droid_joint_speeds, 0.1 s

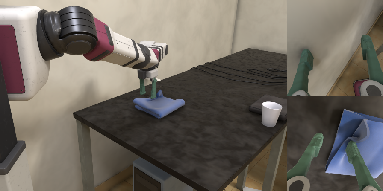R joints 47 39 34 -149 85 25, 545 -407 744, 5 -3 -100, -70 -71 -2, 50. L joints -43 -5 101 -107 13 100, 287 212 660, 84 0 -54, 0 -100 0, 100. Torso joints 659. Camera -602 -367 1221, 92 -2 -39, -2 -100 0

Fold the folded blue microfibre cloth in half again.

[0.15, -0.08, -0.08, -0.09, 0.03, 0.06, 0.50, 0.00, 0.00, 0.00, 0.01, 0.00, -0.01, 0.00, 0.000]
